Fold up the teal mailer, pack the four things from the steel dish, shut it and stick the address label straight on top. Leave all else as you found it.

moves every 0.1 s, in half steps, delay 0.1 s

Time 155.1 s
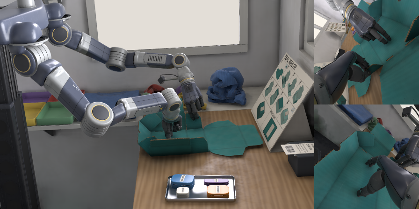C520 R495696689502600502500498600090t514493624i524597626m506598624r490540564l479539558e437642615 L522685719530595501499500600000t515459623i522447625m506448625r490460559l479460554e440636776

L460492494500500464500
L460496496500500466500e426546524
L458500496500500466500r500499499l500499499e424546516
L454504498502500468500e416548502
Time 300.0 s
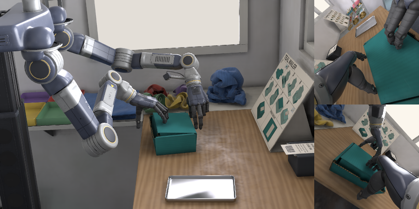C520 R480677691520598502598480510092t511487622i521594625m504594625r487589621l472593608e437660613 L521682699500600500483500599096t515512623i524394624m507394625r490460566l479461559e450631755

R488518497501500494500
R492518497
R494516497500500498500
R498512500
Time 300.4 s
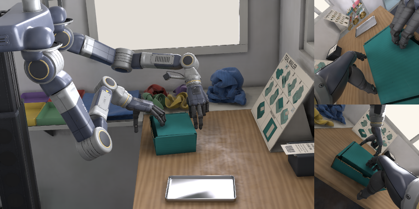C520 R478680690524597503597476510092t511487622i521594625m504595625r487589621l472593608e433662611 L521682698500600500483500599096t515512623i524394624m507394625r490460566l479461559e450631755

R498506500
hold
R498504500
hold
hold
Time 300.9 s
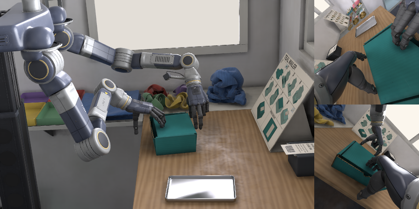C520 R477682690525597503596474509092t511487622i521594625m504595625r487589621l472593608e432662611 L521682698500600500483500599096t515512623i524394624m507394625r490460566l479461559e450631755

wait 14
R496504500 L494500499
R492502499 L490500499
R490502497 L488500499
R490504497 L488498497
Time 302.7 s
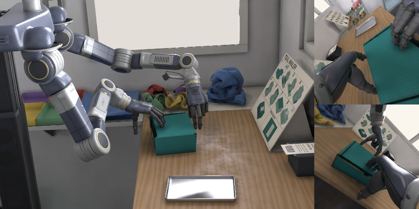C520 R477682690525597503596474509093t511487622i521594625m504595625r487589621l472593608e432662611 L520682698500600500483500599096t514512623i524394624m507394625r490460566l479461559e449631756

R492504499 L488498497
R492504499 L488498499t502500500
Li501500500
hold
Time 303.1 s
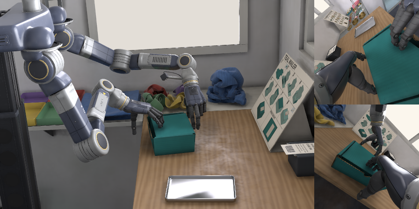C520 R476682690526597503596474509093t511487622i521594625m504596625r487589621l472593608e431663611 L519682698500600500483500599096t514512623i523394624m507394625r490460566l479461559e448632757

Lt502500500
Li502501500
Lt503500499
hold
L496498498t503499500i502500500
Lt505497501i502500500
Lt505496502i502502500
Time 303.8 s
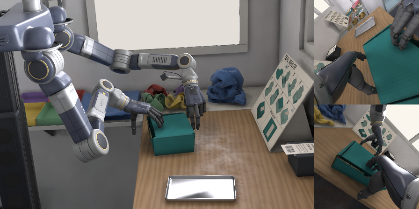C520 R475682690526597503596474509093t511487622i521594625m504595625r487589621l472593608e431663611 L518682698500600500483500599096t515512622i523395624m507394625r490460566l479461559e448632757

Lt503496502i502503501
Li501505502
Lt501498500i501507503
Li501506502
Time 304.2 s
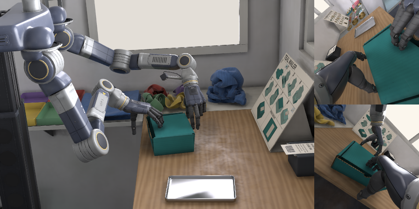C520 R475682690526597503596474509092t511487622i521594625m504595625r487589621l472593608e430663611 L518682698500600500483500599096t517509624i524396625m507394625r490460566l479461559e448632757

Li501505501
Lt501500500
Li501497499
Li501494498
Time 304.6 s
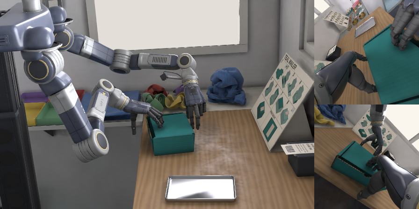C520 R475682690526597503596474509092t511487622i521594625m504595625r487589621l472593608e430663611 L518682698500600500483500599094t516508623i523405627m507394625r490460566l479461559e448632757

R506500501500498502500 Li501491497
R518492504500496500500 Li501490497
R530492507500496498500 Li502489496
R538496505500498496500 Lt499502500i501492497
R538500505e524488500 Lt498504500i500495499
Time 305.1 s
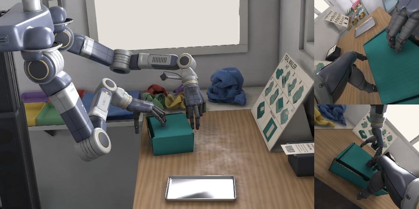C520 R479681691526596503596473511092t511487622i521594625m504593625r487589621l472593608e433662611 L518682698500600500483500599096t517508623i524398626m507394625r490460566l479461559e448632757

R532500503e524488500
R526500502
R520500502
R514498501
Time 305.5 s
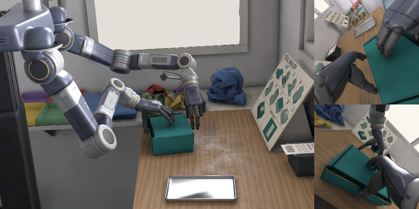C520 R487682692527596503595473512092t511487622i521594625m504593625r487589621l472593608e437660611 L518682698500600500483500599096t515512623i524394624m507394625r490460566l479461559e448632757

R514498499
R514500499 Li500501500
R514500499
R514500499 Lt502501500i502501500
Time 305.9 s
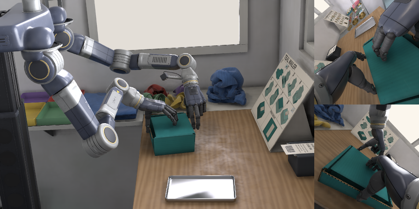C520 R490682692527596503595473512095t511483621i521594625m504593625r487589621l472593608e438659612 L518682698500600500483500598096t513512623i522394624m507394625r490460566l479461559e448632757

R514500499 Lt503501500
R512500499 Li503501501
Rm500501500 Lt504500500
L494500497500502500500
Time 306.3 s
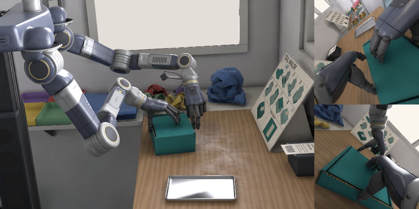C520 R492682693527596503595473512096t511482621i521594625m504593625r487589621l472593608e440658612 L519682698500600500483500598096t513512623i522395624m507394625r490460566l479461559e448632757

Lt504500500i503503500
Li503503501
Lt504500501i503503501
R504500498 Li503504501
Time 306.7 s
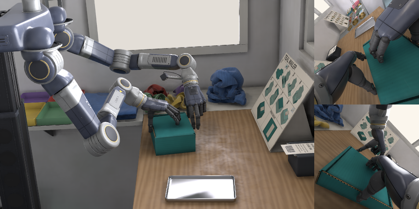C520 R492682693527596503595473512096t511482620i521594625m504593625r487589621l472593608e440658612 L519682698501600500483500599096t515513622i523395624m507394625r490460566l479461559e448632757

R506500501 Li503505501
R508500499 Li502505501
R508500499 Lt503498501i502506502
Li502508502
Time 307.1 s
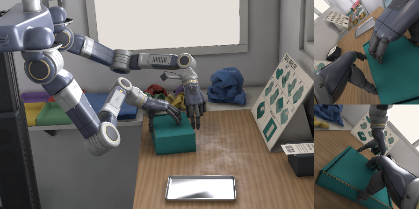C520 R493682693527596503595473512096t511482620i521594625m504593625r487589621l472593608e440658612 L519682698501600500483500599096t515514623i524397625m507394625r490460566l479461559e448632757

Li502508502
hold
Li502507502
hold
R496500496 L500500500t504497501
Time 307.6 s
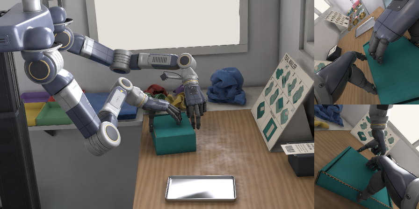C520 R493682693527596503595473512096t511481620i521594625m504593625r487589621l472593608e440658612 L519681698501600500483500599096t515513623i523401626m507394625r490460566l479461559e448632757

R488498495 L506498501
R482496496 L510484505i502503500
R478492496 L511464509t499500500i500499500
R474474496e504496500 L509446513t497502500i499490498
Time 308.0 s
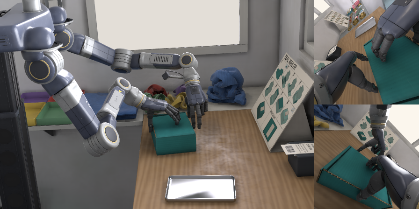C520 R491681693527596503595472512093t511486622i521594625m504594625r487589621l472593608e439659612 L520680699500600500483500599095t519510624i525407627m507394625r490460566l479461559e449631756

R506502501e504498500 L492514495i499489497
L487542489i499492498
Lt499500500i499496499
hold
